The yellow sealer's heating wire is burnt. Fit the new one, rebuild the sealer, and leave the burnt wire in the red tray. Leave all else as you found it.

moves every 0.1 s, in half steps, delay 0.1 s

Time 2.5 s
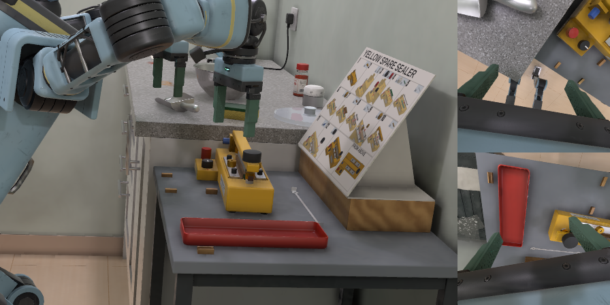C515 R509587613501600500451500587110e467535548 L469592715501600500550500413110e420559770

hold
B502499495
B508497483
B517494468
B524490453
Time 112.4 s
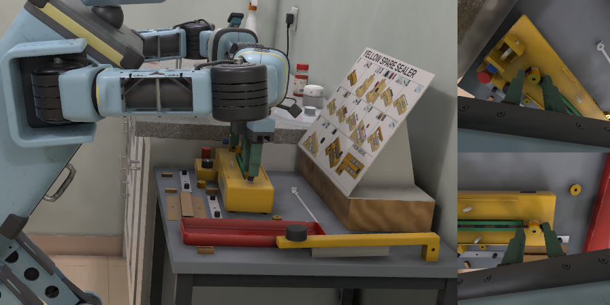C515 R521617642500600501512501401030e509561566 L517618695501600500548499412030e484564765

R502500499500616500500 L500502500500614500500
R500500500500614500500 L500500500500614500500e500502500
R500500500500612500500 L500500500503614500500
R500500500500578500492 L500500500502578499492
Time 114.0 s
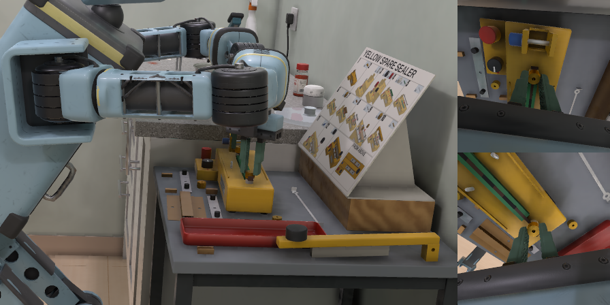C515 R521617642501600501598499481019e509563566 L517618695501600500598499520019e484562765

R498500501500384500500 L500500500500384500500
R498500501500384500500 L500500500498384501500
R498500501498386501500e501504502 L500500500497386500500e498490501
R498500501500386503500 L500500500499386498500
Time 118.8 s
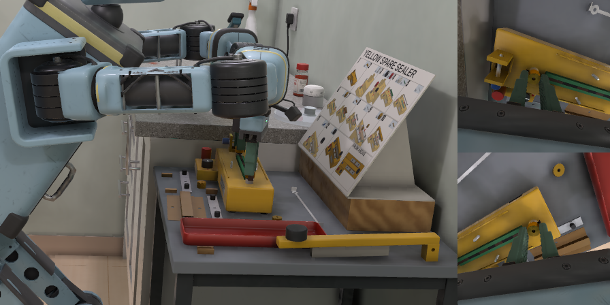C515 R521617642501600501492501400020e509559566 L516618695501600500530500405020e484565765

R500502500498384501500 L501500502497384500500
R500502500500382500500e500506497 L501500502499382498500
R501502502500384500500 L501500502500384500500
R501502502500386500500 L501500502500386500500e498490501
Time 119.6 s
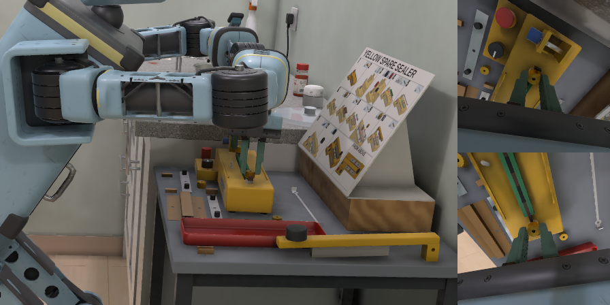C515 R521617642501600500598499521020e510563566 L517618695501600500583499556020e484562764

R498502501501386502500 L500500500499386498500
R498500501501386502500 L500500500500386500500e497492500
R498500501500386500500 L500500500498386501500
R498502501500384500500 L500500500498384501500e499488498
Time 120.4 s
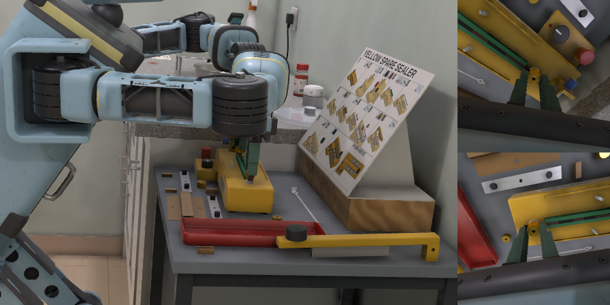C515 R521617642501600501475500597020e510567566 L517618695501600500440500580020e483559764

R498500501500386500500 L500500500497388500500
R497500500500386500500e500502500 L500500500497388500500e499490498
R497500500498402501500 L500500500500400500500
R497500500498444501500 L500500500500442500500
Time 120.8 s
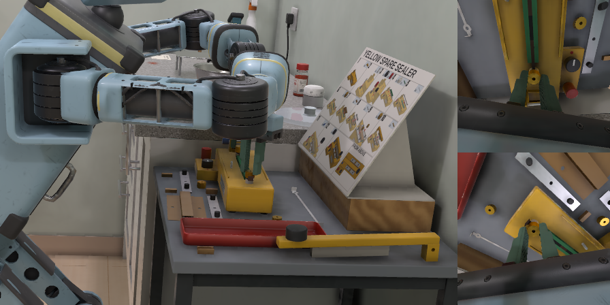C515 R521617642501600501411500545020e510567566 L517618695501600500400501508020e483557764

R498502501500482500500
L500500500500498500500
hold
R499502498500514500515 L500500500500514500514
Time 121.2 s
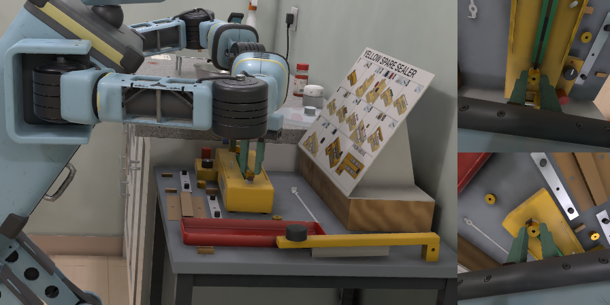C515 R521617642501600501405501531020e510568566 L517618695501600500400501492020e483556764

R499502498500556500510 L500500500500556500510
R500500500500596500500 L500500500500594500500e502506499
R500500500500612500500e499488498 L500502500500610500500
R500500500500614500500 L500500500502614499500
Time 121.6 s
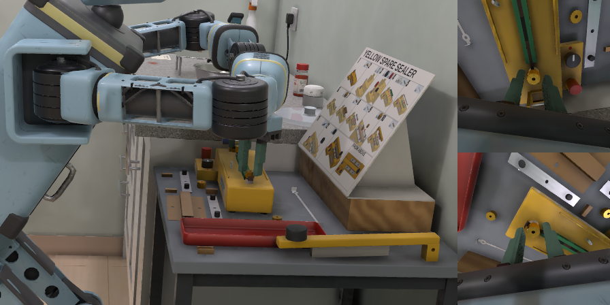C515 R521617642501600500431500572030e510568566 L517618695501600500408501540030e483557764

R500498500500612500500 L500500500502614499500
R500500500500614500500 L500500500500614500500e500510503
R501500502502616499500 L500500500500616500500
R500500500502616499500e499492498 L500500500500616500500e500504500
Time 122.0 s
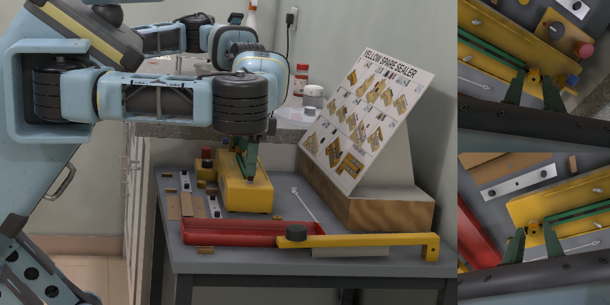C515 R521617642500600500509500600030e510566566 L517618695501600500471501596030e483559764

R500500500500616500500 L500500500502616499500
R500500500500614500500 L500500500502614499500
R500500500500614500500e499490498 L500500500501614502500
R500500500500614500500 L500500500501614502500
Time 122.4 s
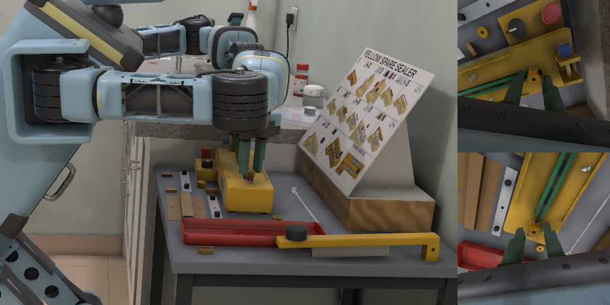C515 R521617642500600500588500548030e510564566 L517618695501600500563499578030e484561765

R500500500502614499500 L500500500500614500500e500500500
R500500500502618499500 L500500500500618500500
R500500500500618500500 L500500500500618500500
R500502500500614500500e500490503 L500502500500614500500
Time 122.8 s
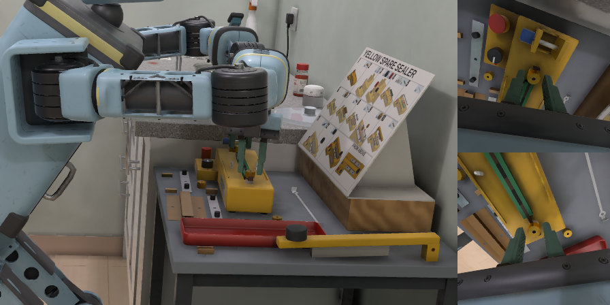C515 R521617642500600501593500464030e509563566 L517618695501600500600499502030e484563765

R500500500500616500500 L500500500500616500500e502506499
R500498500500616500500 L500498500500616500500
R500500500500616500500 L500498500502616499500e500502500
R500500500500616500500 L500500500502616499500
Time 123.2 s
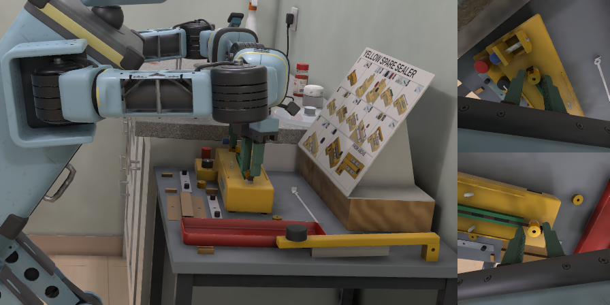C515 R521617642500600501532501405030e509561566 L517618695501600500566499425030e484564765

R500500500500614500500 L500502500500614500500
R500500500500612500500e498486501 L500502500501612502500e502504499
R500500500500614500500 L502500499502612499500
R500500500500612500500 L502498499500612500500
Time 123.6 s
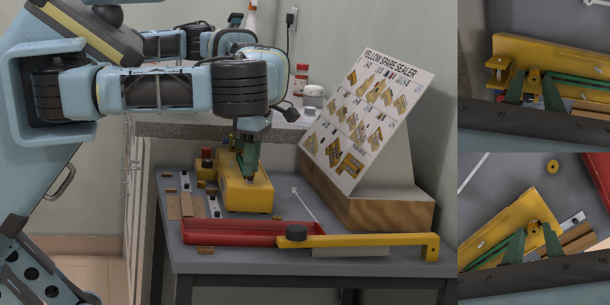C515 R521617642501600501459501409030e509559566 L517618695501600500497500400030e484565765

R500500500500578500492 L500500500500580500492
R500500500500492500500 L500500500500492500500e500496500
R500500500500418500485 L500500500500418500484e498488501
R500500500500390500500 L500498500500390500500
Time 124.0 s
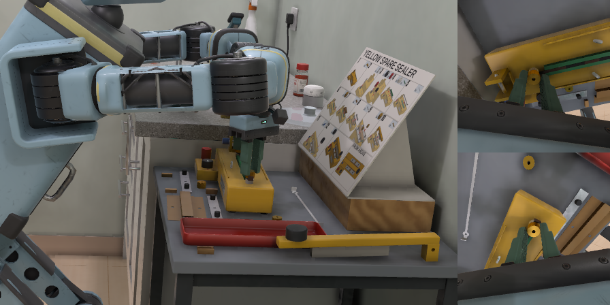C515 R521617642500600501446501416019e509559566 L517618695501600500482500402019e484565765

R500500500500386500500e498502501 L500500500500386500500
R500500500500388500500 L500500500498386501500
R500500500500386500500 L500498500498386501500
R500500500500384500500 L500500500500384500500e498490501
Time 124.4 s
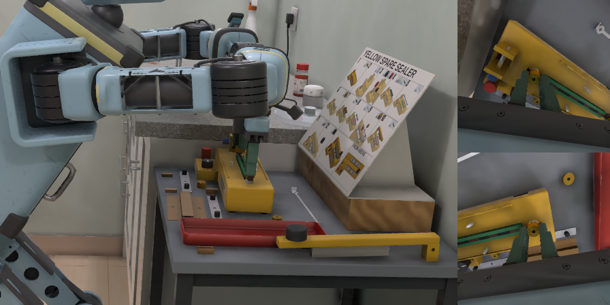C515 R521617642500600501528501404019e509561566 L517618695501600500563499422019e484564765

R501500502500382500500 L500500500500382500500
R501500502500382500500 L500500500499384498500
R501500502500384500500 L500500500499386498500
R501500502500384500500e500504500 L500500500500384500500e502490499
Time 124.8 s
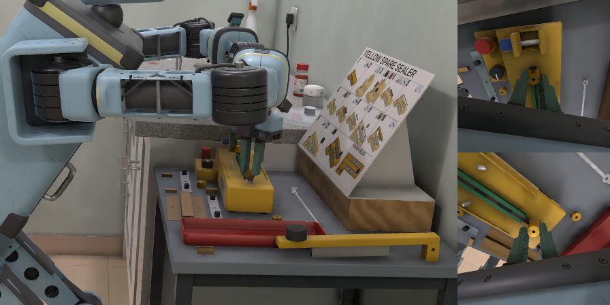C515 R521617642500600501587500451019e509562566 L517618695501600500599499487019e484563765

R500500503500384500500 L500500500500382500500
R500500503500384500500 L500500500499384498500
R500500503501384502500 L500500500497386500500
R498500501501386502500 L500500500497386500500e500492500
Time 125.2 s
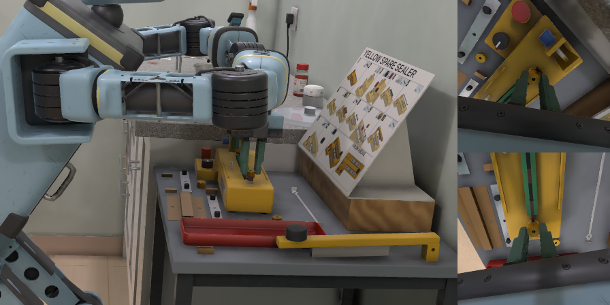C515 R521617642501600500589499545019e510565566 L517618695501600500566499575019e483562765

R498500501500386500500 L500500500500386500500
R498500501500384500500e501502504 L500500500500384500500
R498500501500382500500 L500500500500382500500
R498500501498382501500 L500498500500382500500e499486498
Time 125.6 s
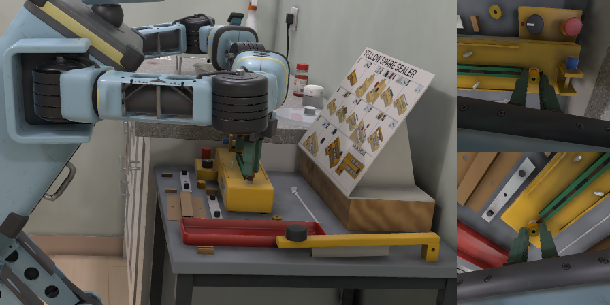C515 R521617642501600501534499594019e510566566 L517618695501600500496500600019e483560765

R498498501498386501500 L501498502498386501500
R498498501500386503500 L501498502497386500500
R498496501501386502500e500500500 L501496502499386498500
R497496500500388500500 L500496500500386500500e499484496
